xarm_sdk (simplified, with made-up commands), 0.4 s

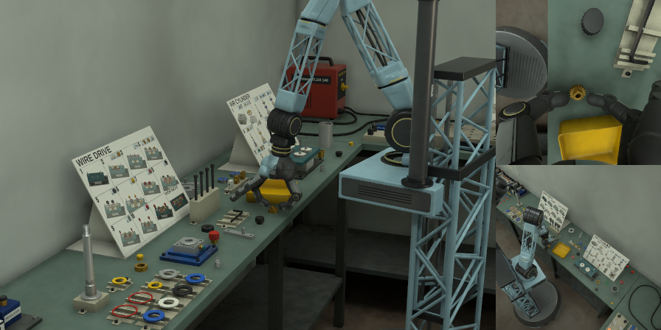R 393 250 18, 12 4 -99, 94 31 12, 28, tips 0 -27 157, 30 125 157, 0 24 160, -30 125 157. Base. Camera -812 2098 809, 55 -78 -28, -82 -57 -1
arm.set_servo_cartesian([392.9, 250.2, 18.1, 172.9, 0.0, 108.1])
arm.set_gripper_position(156)
arm.move_thumb(0.0, -27.2, 157.5)
arm.move_index(30.3, 125.0, 156.7)
arm.move_middle(0.0, 24.0, 160.0)
arm.move_ring(-30.3, 124.9, 156.6)
base.move(0.0, 0.0, 0.0)

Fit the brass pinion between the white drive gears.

arm.set_servo_cartesian([393.0, 250.4, 14.0, 172.7, 0.1, 108.1])
arm.set_gripper_position(154)
arm.move_thumb(0.0, -27.1, 157.2)
arm.move_index(30.3, 125.3, 156.6)
arm.move_middle(0.0, 24.2, 160.1)
arm.move_ring(-30.3, 124.7, 156.8)
